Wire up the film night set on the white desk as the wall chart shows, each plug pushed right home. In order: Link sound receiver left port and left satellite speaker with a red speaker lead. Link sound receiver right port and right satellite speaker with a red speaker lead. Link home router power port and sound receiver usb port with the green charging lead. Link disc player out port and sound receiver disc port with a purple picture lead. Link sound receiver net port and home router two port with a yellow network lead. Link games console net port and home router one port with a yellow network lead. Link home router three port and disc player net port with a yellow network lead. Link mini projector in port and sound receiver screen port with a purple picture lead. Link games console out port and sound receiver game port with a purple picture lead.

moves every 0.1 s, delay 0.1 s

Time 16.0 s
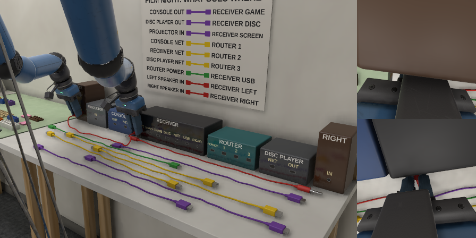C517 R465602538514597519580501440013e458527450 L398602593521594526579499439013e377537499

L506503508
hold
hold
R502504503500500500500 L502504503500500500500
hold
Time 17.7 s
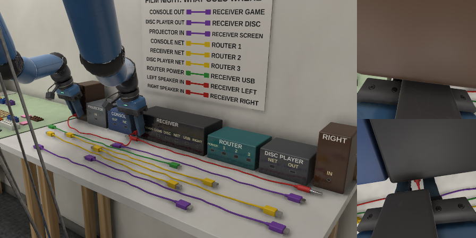C517 R466603539513597518580500439023e458526450 L399602593521594526579499439023e378537499

R499494497500502500500 L499497499500499500500
R497482493500506500500 L497487496499495500500
R500475484501510499510 L496479487498492500500
R506474471501513499500 L497474477498490499503
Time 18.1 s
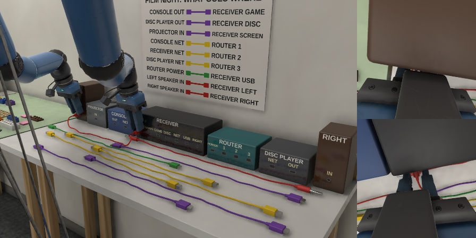C517 R465597537514597517576501435023e458528448 L398598592520594526582498443023e378538498

R516480462500514499500 L506477470497487499500
R529489459500515499500 L519485467496485499500
R538497459501516499500 L528493467496485499500
R541501461500516499500 L532500468496485499496
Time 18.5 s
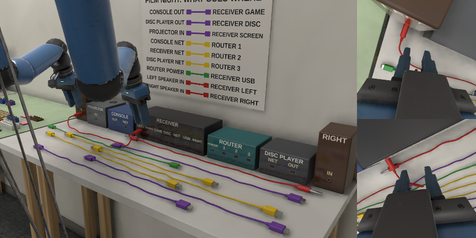C517 R474589520519597515560501420033e459537434 L403589579516595526592495461026e378542487

R541502462500516499500 L533503469496484499500
R541501462500516499500 L533502469496484498500
R540502462500515498500 L533501469497484498506
R540503461500515498500 L532502468497484497500
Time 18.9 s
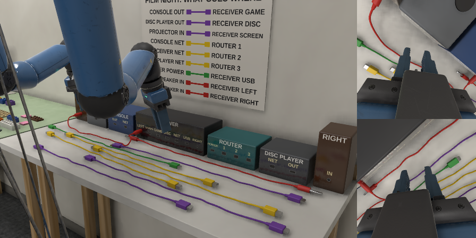C517 R492588504523597511539501408033e463542421 L417589565512596524598492485026e380544478

R540504461500516499500 L533502469496485497500
R540504461500516499500 L535502470496485497500
R540503462500515498500 L536502471497484497500
R541503464499515498500 L537502471497484497500
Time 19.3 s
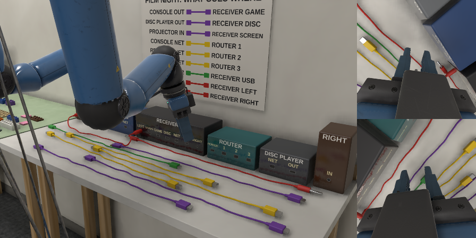C517 R510589486527596506517501401033e465544411 L432589551510597522599488509021e382545473

R540503464499516498500 L537501471497484496500
R538502464500516498500 L535502471497484496500
R538502463500515498500 L534503471498484496500
R539503463499515499500 L535503471498484496500
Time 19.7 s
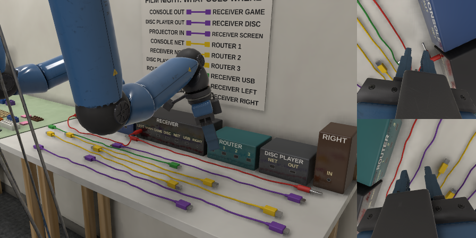C517 R527590470529596499493501400033e466545405 L448589538509597521593484534022e386545472

R540502463499515499500 L535503470498484496500
R540501463499515498500 L534503470498484496500
R540501462499516498500 L534503471498484496500
R539501463500516498500 L535503472499484496500
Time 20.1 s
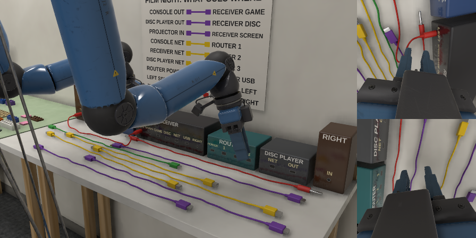C517 R544590453530595491470500405033e469545404 L463589525509597521581480556022e391544471

R539503466500515498500 L536504475499484496500
R541507470499515498500 L536507479499485495500
R538512479499513499500 L532509488499488496500
R530517492499510499500 L525512499500491498500
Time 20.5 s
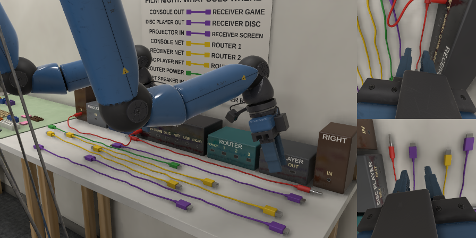C517 R562591438528594484448501414033e477544405 L479591515510597522564477573022e399542471

R519516500499506499500 L515511504500495498500
R508509502 L506506502
hold
L499501500500500500500
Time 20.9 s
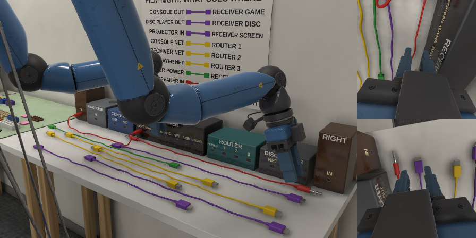C517 R569596438527594481442500418033e484541409 L485594515510597522559476577022e405540472

R499501500 L499501500
hold
hold
hold
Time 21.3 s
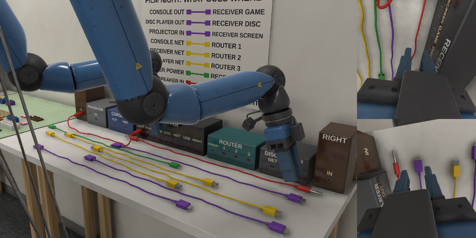C517 R569596438528594481442501418033e484541409 L485594515510597523559476577022e405539472

R499502501 L498502500
hold
hold
hold
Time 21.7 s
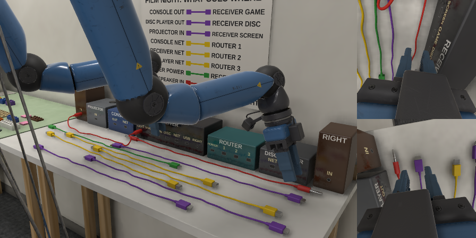C517 R568596438528594481442500418033e484541409 L484594515510597523559476577022e405540472

R501512497500501500493
R502521494500502500500
R502522494500502500500
R502520496501502500500
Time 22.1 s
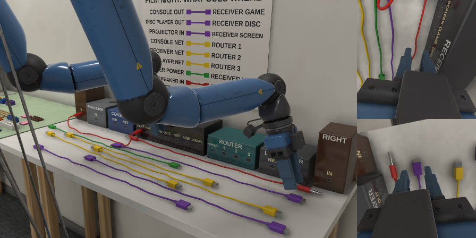C517 R569601436527594480441500419029e484541408 L484594515510597522559476577022e405540472

R501518499
R500514500
R499509500
hold
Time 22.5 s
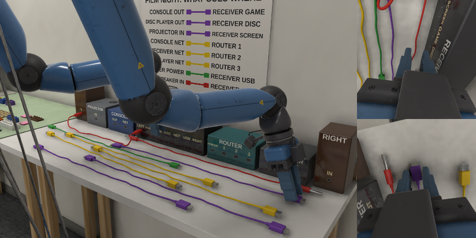C517 R569608436527594481440501420026e485541409 L484594515510597523559476577022e405540472

hold
R500501500500500500474
hold
hold
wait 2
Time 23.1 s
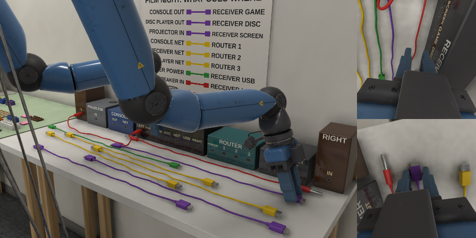C517 R569608436527594481440501420021e485541409 L484594515510597522559476577022e405540472

hold
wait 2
R505493493
R510486485
R514485477500502500500
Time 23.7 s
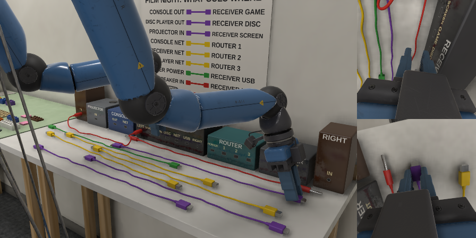C517 R570607435527594481440501420019e485541408 L484594515510597522559476577022e405540472

R516487472500503500500
R517490470500503500500
R516494471499503500500
R510500476499503499500
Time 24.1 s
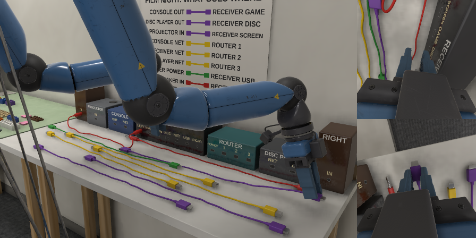C517 R577600423526594480437501422019e488541405 L484594515510597522559476577022e405540472

R501506482
R491512492500501500500
R486516500500501500500
R489518502
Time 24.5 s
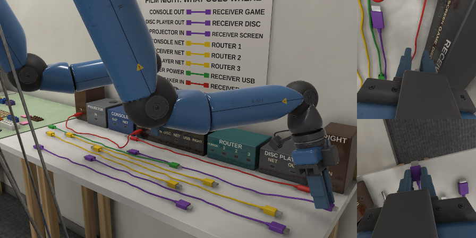C517 R578602415526594479435501424019e487541403 L484594515510597522559476577022e405540472

R493517501500500500515
R497512501500500500512
hold
hold
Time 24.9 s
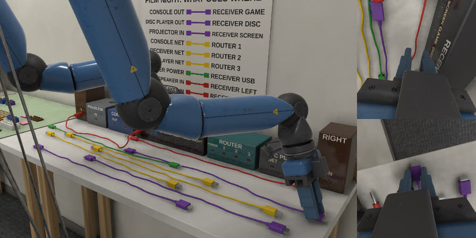C517 R574608416526594478434501425019e485542403 L484594515510597522559476577022e405540472

hold
hold
hold
hold
R500490501501500501500
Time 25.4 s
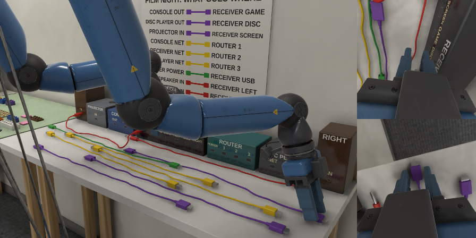C517 R575608416526594478434501425031e485542403 L484594515510597523559476577022e405540472

R499477504503499502490
R501469512505498503500
R502467522507498504500
R504472534508498505500
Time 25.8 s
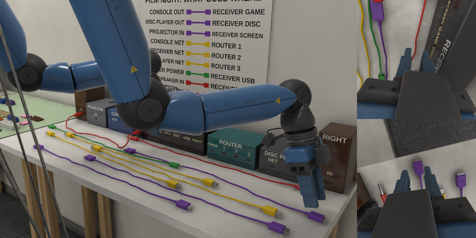C517 R575599418524596483435503424031e485542403 L484594515510597523559476577022e405540472

R506482542509497507500
R505498544510497507500
R503511543510497507500
R502518532508498505500
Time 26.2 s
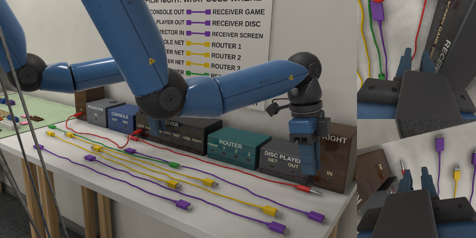C517 R577590436516599497438507422021e494538408 L484594515510597523559476577022e405540472

R502519520506499503500
R500513509
hold
hold
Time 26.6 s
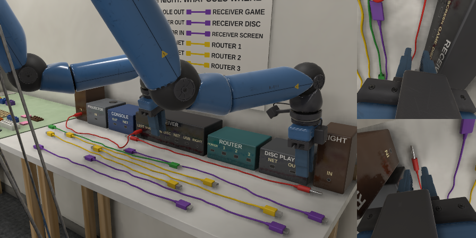C517 R577597446510599505439510421021e498535411 L484594515510597523559476577022e405540472

hold
hold
hold
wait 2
R501511500
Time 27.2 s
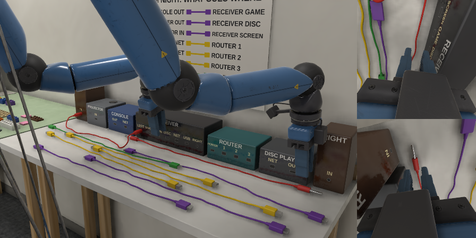C517 R577597446510599506439511421021e498535411 L484594515510597522559476577022e405540472

R503521501
R503523502
R501521502
R501517501
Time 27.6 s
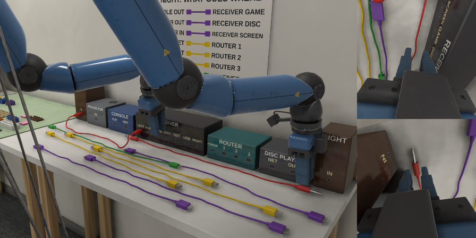C517 R578603446510599506439511421021e500534412 L484594515510597523559476577022e405540472

R501513501500500499500
R499508500497500498500
R496503499493500497500
R496501499491501496500
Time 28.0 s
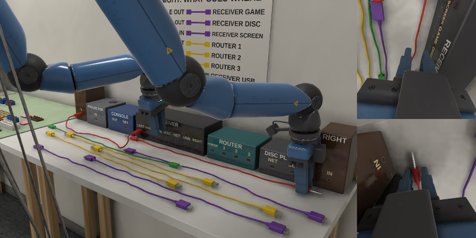C517 R578609446511599504439510421021e501534413 L484594515510597523559476577022e405540472

R496501500491501496500
R496502499491500496500
R497502499492500496500
R498502500
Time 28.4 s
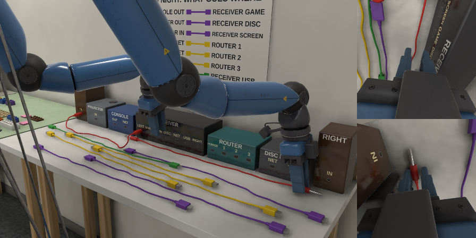C517 R577608446517598490439503421021e498534415 L484594515510597522559476577022e405540472

R499502500
hold
R500502500500500500479
hold
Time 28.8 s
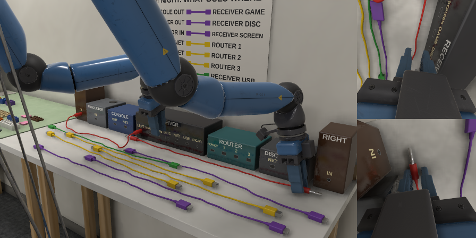C517 R576608446519597487439501421021e497534416 L484594515510597523559476577022e405540472

hold
hold
hold
hold
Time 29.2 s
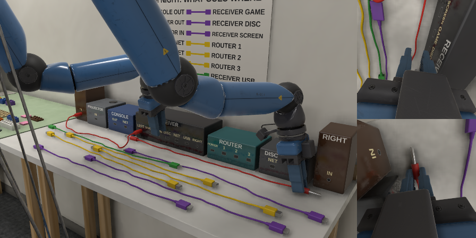C517 R576609446519597487439501421013e497534416 L484594515510597523559476577022e405540472

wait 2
R498491496500499500500
R496479491500497500500
R499470485500495500500
R505466478499493500500
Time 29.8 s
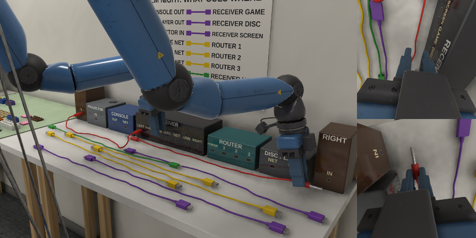C517 R576602444520597488442501419013e495536414 L484594515510597522559476577022e405540472

R512470472499491500500
R518478468499489501500
R521488464499489501500
R521496463500489500500
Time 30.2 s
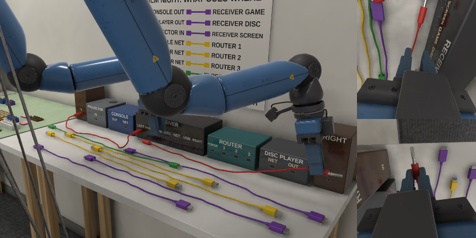C517 R582589431521597490454501411013e494538409 L484594515510597522559476577022e405540472

R516501468500490500500
R511501476500493499500
R506501487499496499500
hold
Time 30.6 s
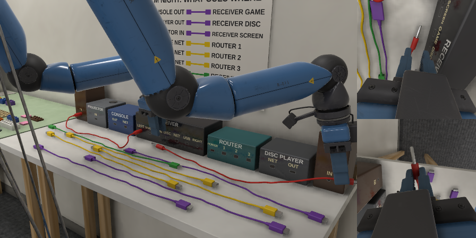C517 R588589418522597493466501406013e497537404 L484594515510597523559476577022e405540472

hold
hold
hold
L501513499500505500500
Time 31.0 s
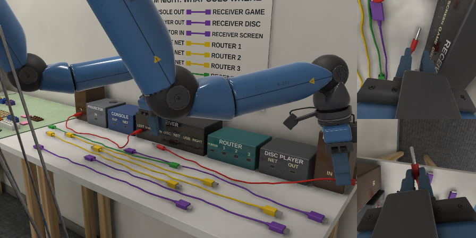C517 R588589418522597492467500406013e497537404 L484594515510597522559476577022e405540472

L502523499499510501500
L501526500499511501500
L502524501499509500500
L501521502500505500500
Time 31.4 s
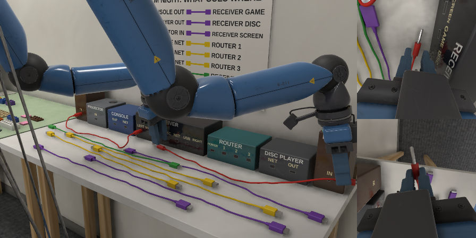C517 R588589418522597492467500406013e497537404 L485603515512597520569477569022e405539473

L501515502
L500508500501500505500
L499503497501500510500
R500502499 L498501495502500512500
